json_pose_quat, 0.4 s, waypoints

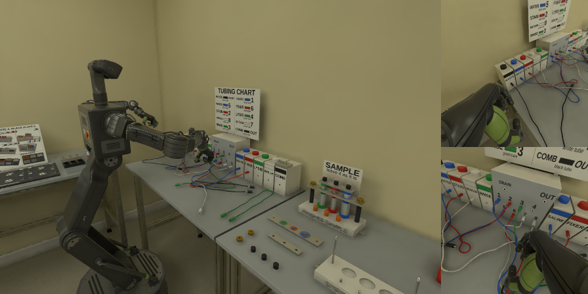R 458 -234 960, -17 41 -89, 98 3 -18, 17, tips 17 24 106, 17 70 107, 6 43 74, -10 40 66, -21 39 59. L 423 375 1069, -11 -43 -90, -97 26 0, 17, tips 17 -24 106, 17 -69 108, 6 -44 74, -10 -40 66, -22 -39 59. Base. Camera -274 -1339 1445, 60 75 -28, 78 -62 -1
{"right": {"position": [0.458, -0.234, 0.960], "rotation": [0.212, -0.692, -0.684, -0.087], "gripper": 0.017, "thumb": [0.017, 0.024, 0.106], "index": [0.017, 0.070, 0.107], "middle": [0.006, 0.043, 0.074], "ring": [-0.010, 0.040, 0.066], "little": [-0.021, 0.039, 0.059]}, "left": {"position": [0.423, 0.375, 1.069], "rotation": [0.179, 0.593, -0.773, 0.139], "gripper": 0.017, "thumb": [0.017, -0.024, 0.106], "index": [0.017, -0.069, 0.108], "middle": [0.006, -0.044, 0.074], "ring": [-0.010, -0.040, 0.066], "little": [-0.022, -0.039, 0.059]}, "base": [0.000, 0.000, 0.000]}

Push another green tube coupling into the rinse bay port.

{"right": {"position": [0.416, -0.239, 0.940], "rotation": [0.213, -0.521, -0.823, -0.071]}, "left": {"position": [0.424, 0.376, 1.069], "index": [0.016, -0.070, 0.108], "middle": [0.006, -0.043, 0.074], "little": [-0.022, -0.040, 0.059]}}
